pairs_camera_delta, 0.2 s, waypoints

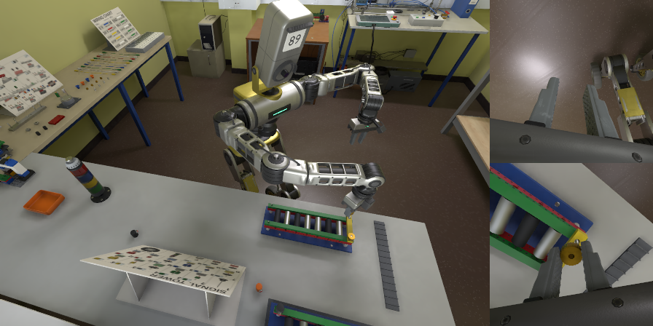R 390 176 843, 4 67 74, 82 -45 36, 24. L 516 -102 1059, 4 67 74, -98 15 -9, 30. Base. Camera 1665, -4 -67 -74

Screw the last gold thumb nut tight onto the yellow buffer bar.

R: position x=+10 y=+0 z=-3 rotation rx=-1.1 ry=-21.4 rz=-23.4 grip=-24 | L: position x=+0 y=-1 z=+0 rotation rx=-0.4 ry=+0.3 rz=+0.5 | base forward=+0 left=+0 turn_left=+0.0
